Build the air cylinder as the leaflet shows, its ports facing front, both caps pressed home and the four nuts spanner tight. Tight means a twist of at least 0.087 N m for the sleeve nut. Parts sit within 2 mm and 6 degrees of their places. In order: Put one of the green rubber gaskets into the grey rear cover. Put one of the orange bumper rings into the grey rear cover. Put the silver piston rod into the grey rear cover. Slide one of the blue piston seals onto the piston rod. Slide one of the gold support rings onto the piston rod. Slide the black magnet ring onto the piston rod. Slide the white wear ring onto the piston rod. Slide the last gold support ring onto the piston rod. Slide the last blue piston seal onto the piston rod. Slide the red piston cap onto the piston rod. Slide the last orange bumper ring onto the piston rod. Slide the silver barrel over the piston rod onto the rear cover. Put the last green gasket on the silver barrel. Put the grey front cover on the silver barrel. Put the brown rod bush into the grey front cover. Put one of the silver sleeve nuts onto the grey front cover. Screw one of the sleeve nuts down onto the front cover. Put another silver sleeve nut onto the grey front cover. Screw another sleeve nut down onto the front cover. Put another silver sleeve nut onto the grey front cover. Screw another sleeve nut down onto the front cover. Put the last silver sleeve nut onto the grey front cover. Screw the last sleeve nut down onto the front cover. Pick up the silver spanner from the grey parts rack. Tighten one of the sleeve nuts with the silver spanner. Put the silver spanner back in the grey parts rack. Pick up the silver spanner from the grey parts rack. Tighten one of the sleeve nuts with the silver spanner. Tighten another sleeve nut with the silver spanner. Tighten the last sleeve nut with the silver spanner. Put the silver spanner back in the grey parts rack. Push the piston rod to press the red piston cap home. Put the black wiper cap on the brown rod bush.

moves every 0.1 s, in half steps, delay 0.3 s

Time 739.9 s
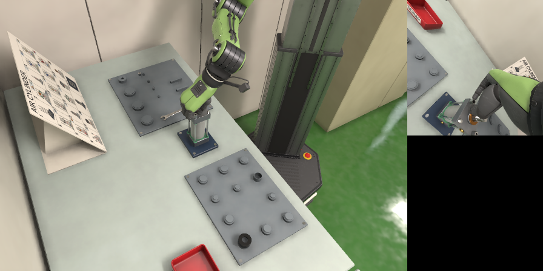C551 R498682414495595531420515442005t515532624i516562625m506544574r490540566e523638488

Rt501506498i501494498m500500498r500500498
Rt501513496i502488496
Rm500500497r500500497
R500498500500504500500m500500497r500500497
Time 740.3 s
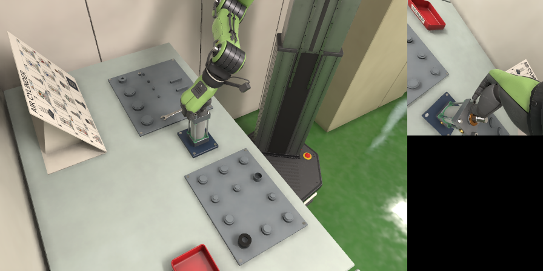C551 R498682414495595531420515441001t516535624i516559625m506544573r490540565e523638488

R500498500499512499500m500500497
R500500500497520497500m500500497r500500497
R500500500498526496500m500500497
R499498501498532496500m500500497r500501497
